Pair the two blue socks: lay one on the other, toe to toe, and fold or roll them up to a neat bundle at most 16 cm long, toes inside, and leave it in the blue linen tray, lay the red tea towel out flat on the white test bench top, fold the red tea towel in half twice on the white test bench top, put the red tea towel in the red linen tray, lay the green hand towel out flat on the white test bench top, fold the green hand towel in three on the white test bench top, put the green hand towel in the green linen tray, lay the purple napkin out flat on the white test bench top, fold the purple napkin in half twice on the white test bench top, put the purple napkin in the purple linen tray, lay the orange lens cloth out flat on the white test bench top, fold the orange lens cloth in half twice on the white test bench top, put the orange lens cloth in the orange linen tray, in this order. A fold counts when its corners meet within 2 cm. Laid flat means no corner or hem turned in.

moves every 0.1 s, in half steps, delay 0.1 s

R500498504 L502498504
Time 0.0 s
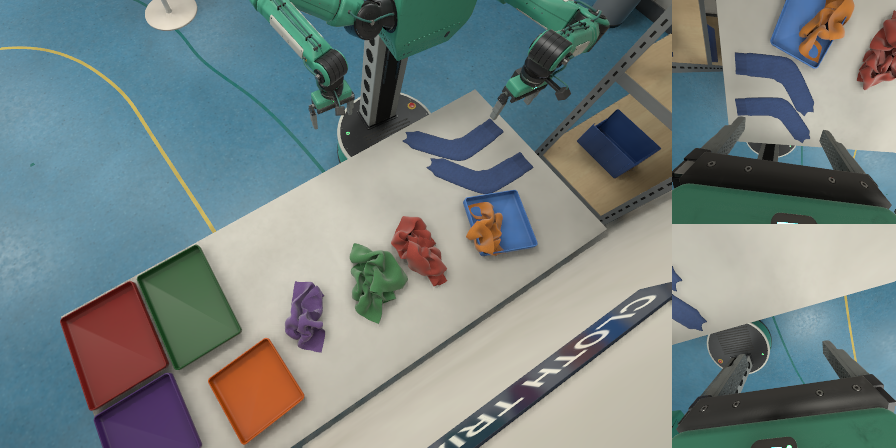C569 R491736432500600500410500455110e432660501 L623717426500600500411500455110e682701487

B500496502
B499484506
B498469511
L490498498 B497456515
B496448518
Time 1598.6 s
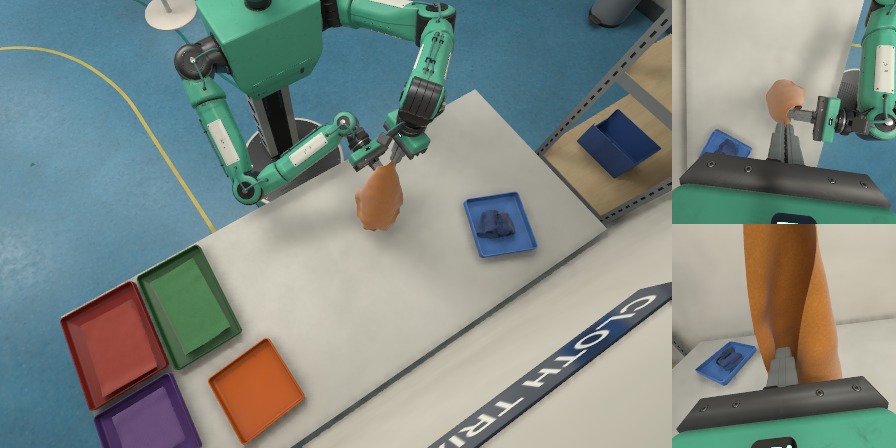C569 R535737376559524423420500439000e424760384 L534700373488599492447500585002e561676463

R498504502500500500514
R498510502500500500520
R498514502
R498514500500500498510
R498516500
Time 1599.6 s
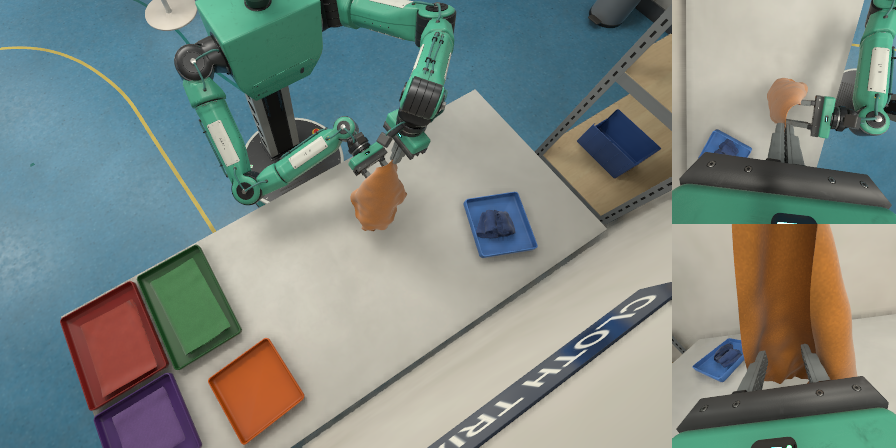C569 R535744376559524423420500439050e422764386 L534700373488599492447500585002e561676463

R498514502
R498514502
hold
hold
hold
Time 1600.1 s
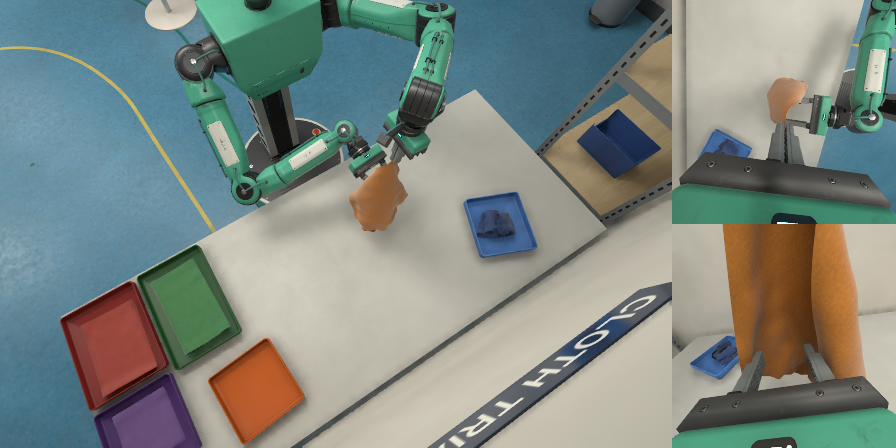C569 R535748376559524423420500439058e421766387 L534700373488599492447500585002e561676463

hold
hold
hold
hold
hold
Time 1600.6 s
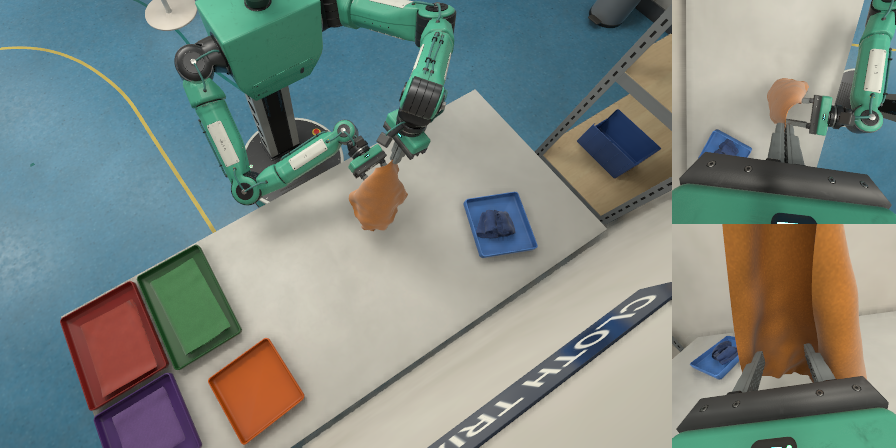C569 R535748376559525423420500439058e421766387 L534700373488599492447500585002e561676463

hold
hold
hold
hold
R496496504500500500497e498494496
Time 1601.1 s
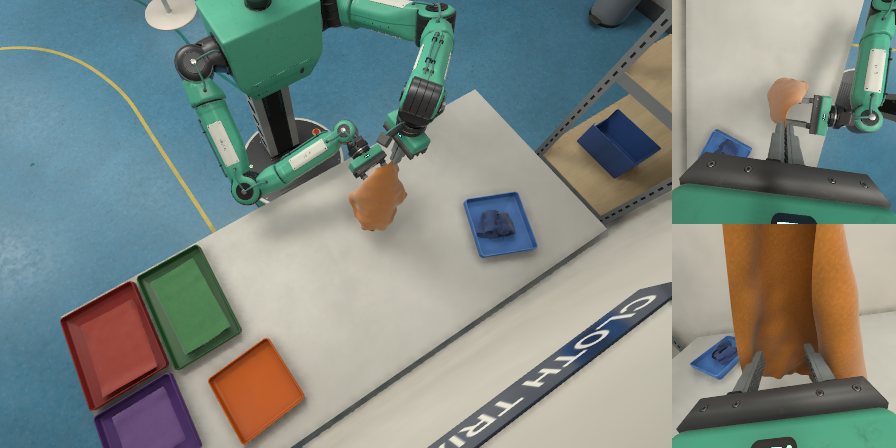C569 R535748376559525423420500439058e421766387 L534700373488599492447500585002e561676463

R492492510500500500490e498494496
R488488514e498498498
R486488518500500500496
R486486518
R486486520498500500497
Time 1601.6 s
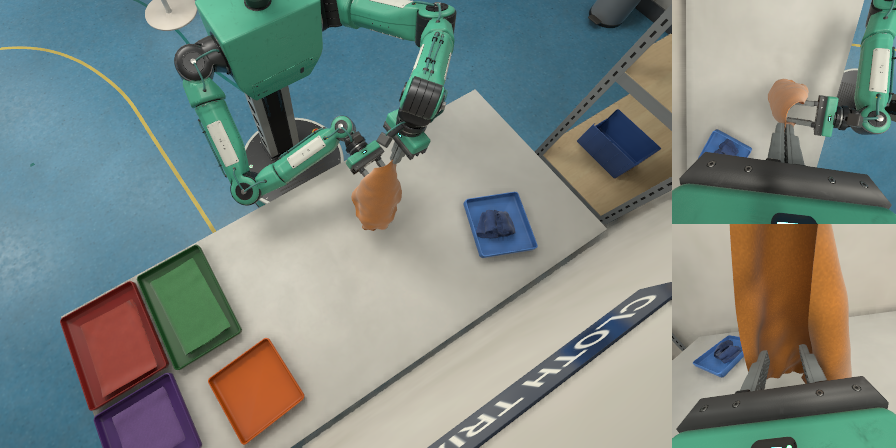C569 R532746379559525423420500439044e421765386 L534700373488599493447500585002e561676463

R484488520498502498500 L498498502500498500500
R482488520496504498497 L498498502500494500500
R482488520496504496500 L498498502500488500500
R482490520496504496497e500500500 L498498502500484500500
R482492520496504496500 L496498502500478500500
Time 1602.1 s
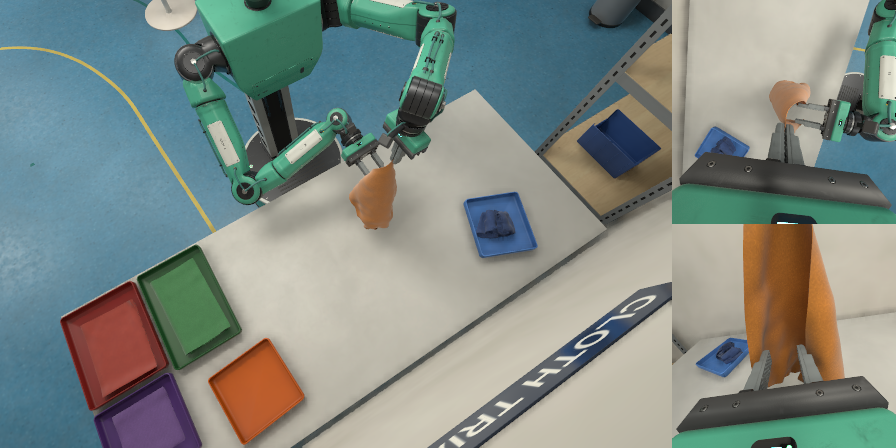C569 R528743384558522421419501441035e421766387 L534700373489599492442500581002e561676463

R482490518496504498500 L498496502500474500500
R484492516494504498500 L498498502500472500500
R484494512494504496500 L498498502500468500500
R484494506494504496500 L498498502500464500500
R484494502494506496503 L498498500500462500500e498492502
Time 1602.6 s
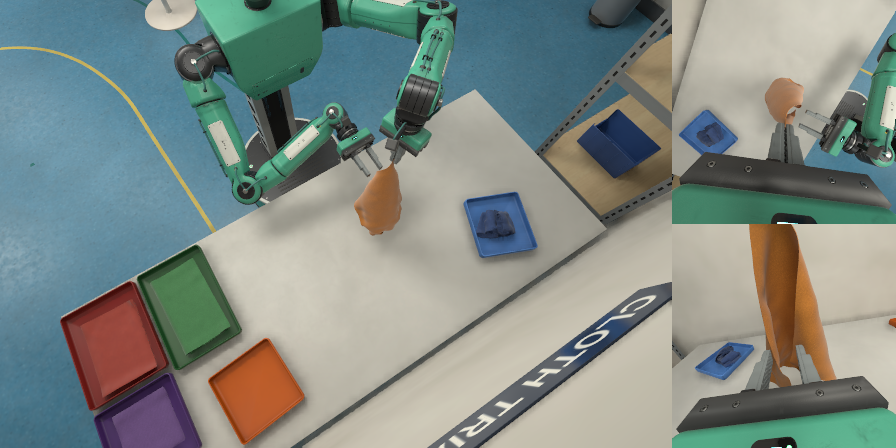C569 R524741388555516418417500444035e420767388 L533700373492599489420500560002e562675464

R484496500492506496500 L498498500500462500500e496490502
R484496500492504496494 L498498502500462500500
R484496498494504496500 L496496502500462500500
R484496500494506494500 L496496502500464500500
R484496500492506494500 L496498502500466500500
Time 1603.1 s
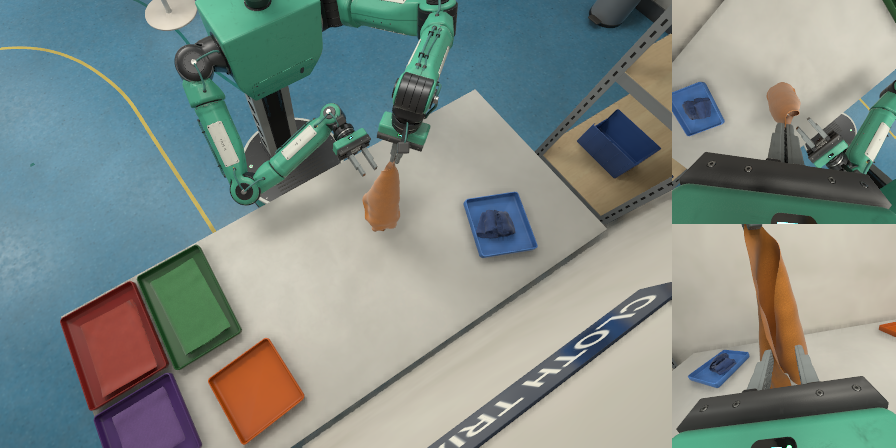C569 R520741387551508415414500448032e419768388 L533700373496599487404500529002e562673465

R484496498492504496500 L498500502500470500500
R484496498494504496500 L498498502500474500500
R486496498494506496500 L498498502500478500500
R488496500494504498503e496496494 L498498502498484500500
R490496500496502498500e496494494 L498498502498490500500e496494500
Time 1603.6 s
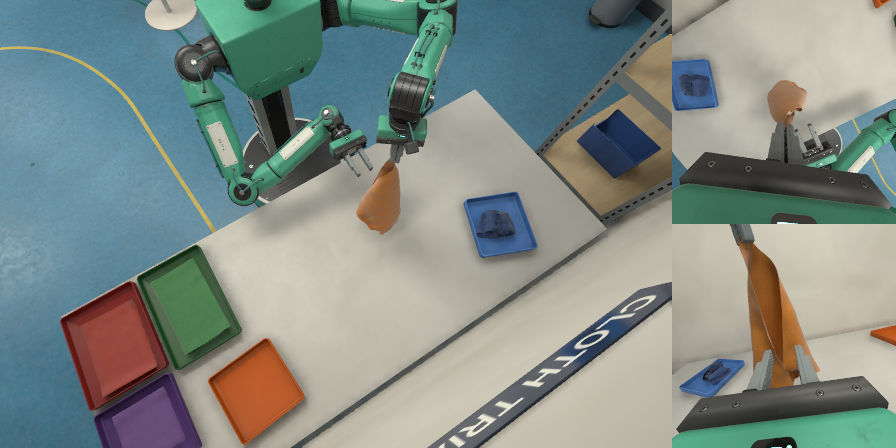C569 R517740387548502412412500452032e417769387 L533700373499599486400500508002e561672466

R494496500498502498495
hold
hold
hold
hold
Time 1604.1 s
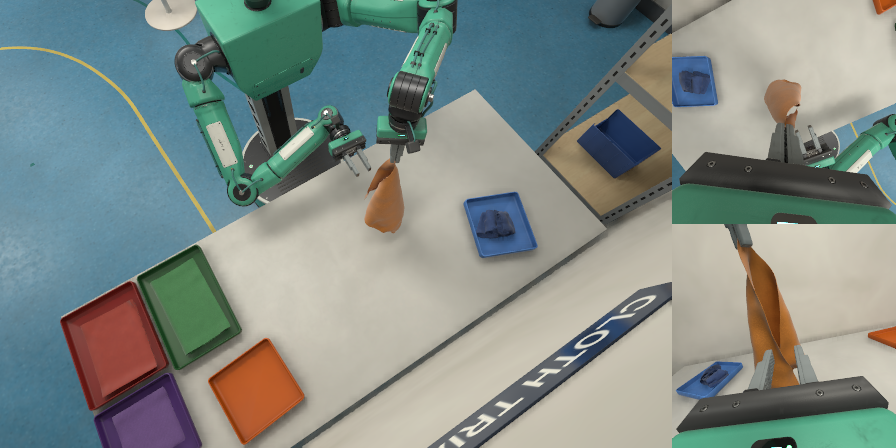C569 R516740386547500412412500453030e416768387 L533700373499599486400500505002e561671466

hold
hold
hold
L496496502
hold
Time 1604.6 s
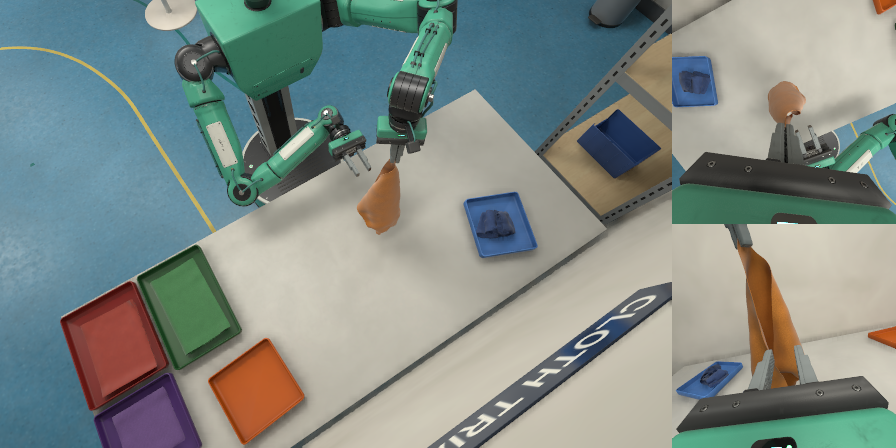C569 R516740386547500412412500453030e416768387 L533700373499599486400500506002e561671466

hold
hold
hold
hold
hold
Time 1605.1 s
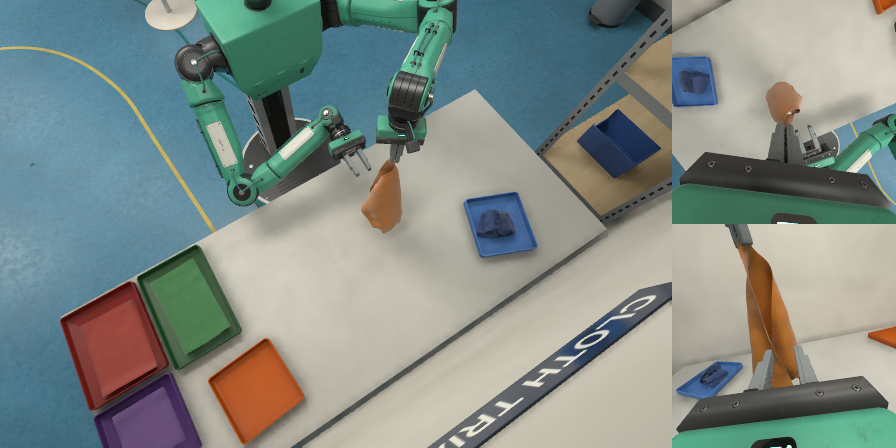C569 R516740386547500412412500453030e416768387 L533700373499599486400500506002e561671466

hold
hold
hold
hold
hold
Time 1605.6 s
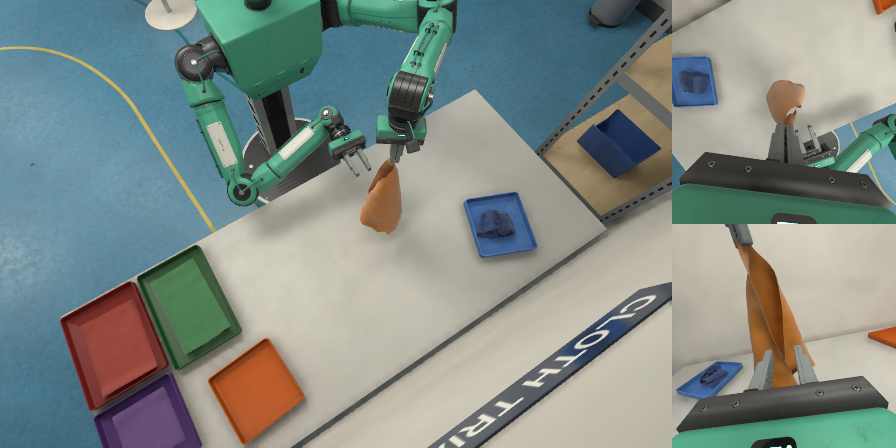C569 R516740386547500412412500453030e416768387 L533700373499599486400500506002e561671466

hold
hold
hold
hold
hold
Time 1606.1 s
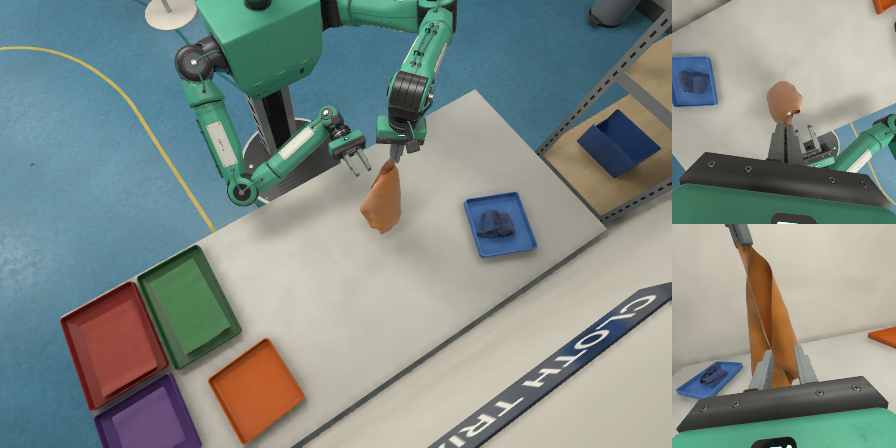C569 R516740386547500412412500453030e416768387 L533700373499599486400500506002e561671466

hold
hold
hold
hold
hold
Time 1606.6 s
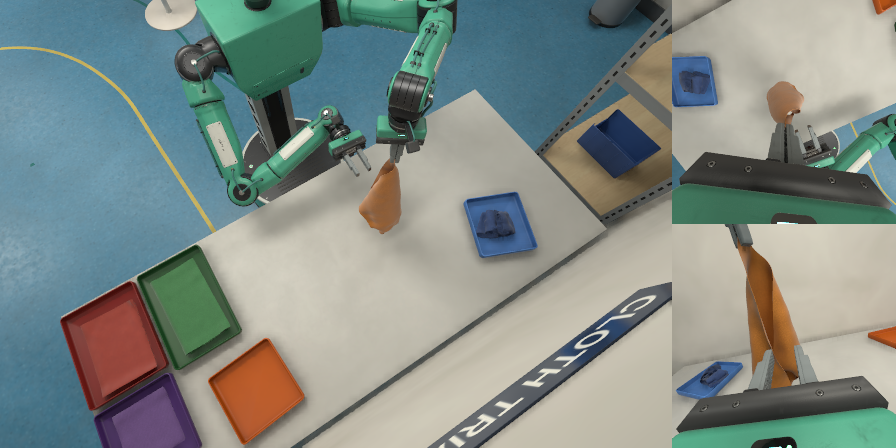C569 R516740386547500412412500453030e416768387 L533700373499599486400500506002e561671466

hold
hold
hold
hold
hold
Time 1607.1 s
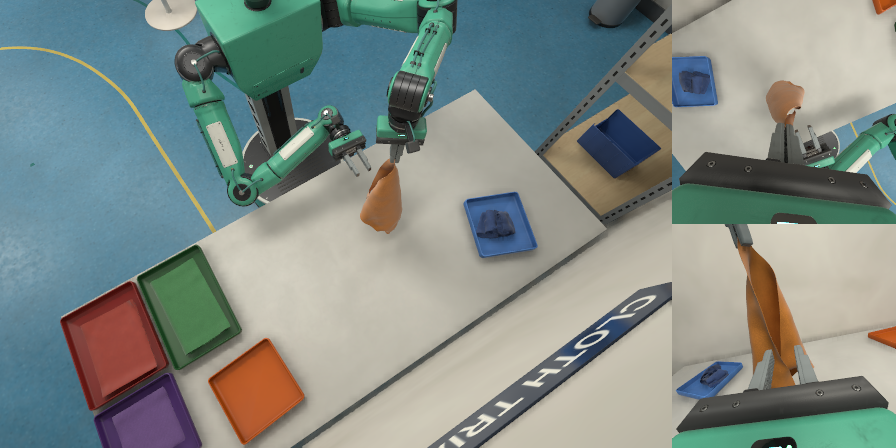C569 R516740386547500412412500453030e416768387 L533700373499599486400500506002e561671466

hold
hold
hold
hold
hold
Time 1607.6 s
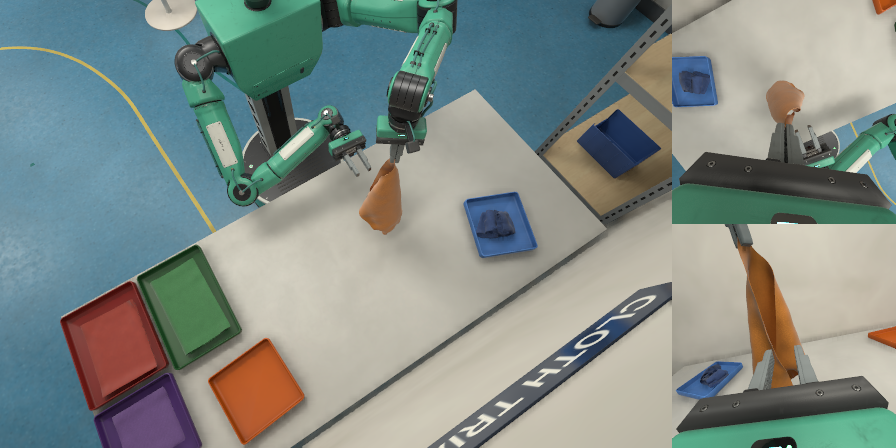C569 R516740386547500412412500453030e416768387 L533700373499599486400500506002e561671466

hold
hold
hold
hold
hold
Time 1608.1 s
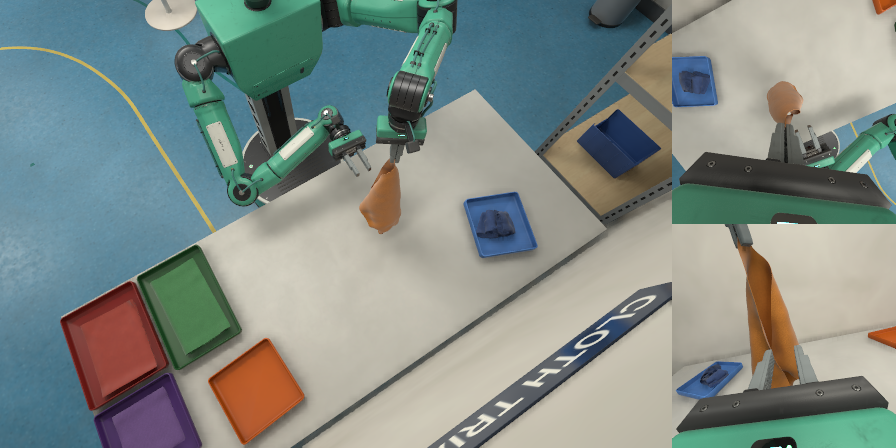C569 R516740386547500412412500453030e416768387 L533700373499599486400500506002e561671466

hold
hold
hold
hold
hold
